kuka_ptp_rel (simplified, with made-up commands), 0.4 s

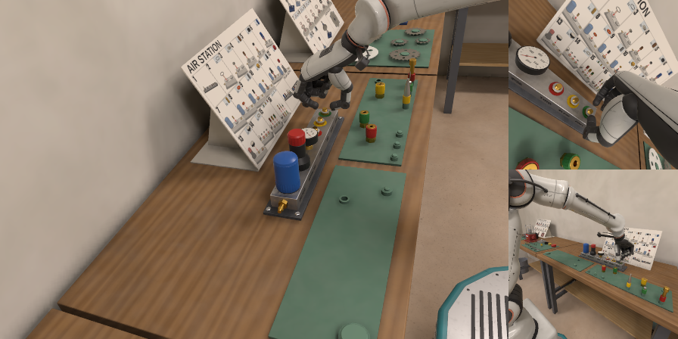R joints 18 9 99 -4 40 -36, 668 -178 45, 0 -18 -98, 100 1 0, 14, tips 24 41 155, 25 92 156, 9 62 105, -14 57 93, -30 55 85. Torso joints 249. Base. Camera 396 801 598, 38 -72 -58, -92 -37 -13

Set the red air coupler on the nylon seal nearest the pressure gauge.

PTP_REL {A1 -0.05, A2 -0.73, A3 -2.75, A4 -1.63, A5 4.07, A6 -0.49}
